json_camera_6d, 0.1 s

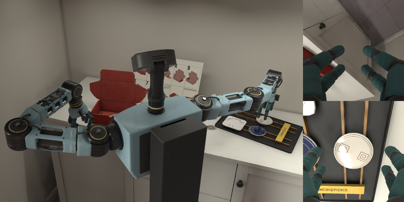R 637 62 1832, -3 86 51, 54 -41 73, 100, tips 18 -58 131, 19 58 131, -19 58 131, -19 -58 131. L -322 113 1527, 7 73 68, -87 37 -32, 28, tips 19 22 131, 19 -22 131, -19 -23 131, -19 22 131. Base. Camera 1056, 1 -86 -51
{"right": {"position": [0.637, 0.062, 1.832], "rotation": [-0.842, -0.298, 0.450, 0.539, -0.414, 0.734], "gripper": 0.100, "thumb": [0.018, -0.058, 0.131], "index": [0.019, 0.058, 0.131], "middle": [-0.019, 0.058, 0.131], "ring": [-0.019, -0.058, 0.131]}, "left": {"position": [-0.322, 0.113, 1.527], "rotation": [0.489, 0.568, -0.662, -0.870, 0.375, -0.322], "gripper": 0.028, "thumb": [0.019, 0.022, 0.131], "index": [0.019, -0.022, 0.131], "middle": [-0.019, -0.023, 0.131], "ring": [-0.019, 0.022, 0.131]}, "base": [0.000, 0.000, 0.000]}

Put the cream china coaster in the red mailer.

{"right": {"position": [0.646, 0.062, 1.833], "rotation": [-0.831, -0.298, 0.470, 0.556, -0.418, 0.718], "gripper": 0.099, "thumb": [0.019, -0.058, 0.131], "index": [0.019, 0.058, 0.131], "middle": [-0.019, 0.058, 0.131], "ring": [-0.019, -0.058, 0.131]}, "left": {"position": [-0.322, 0.113, 1.527], "rotation": [0.489, 0.568, -0.662, -0.870, 0.375, -0.321], "gripper": 0.028, "thumb": [0.019, 0.023, 0.131], "index": [0.019, -0.022, 0.131], "middle": [-0.019, -0.022, 0.130], "ring": [-0.019, 0.021, 0.131]}, "base": [0.000, 0.000, 0.000]}
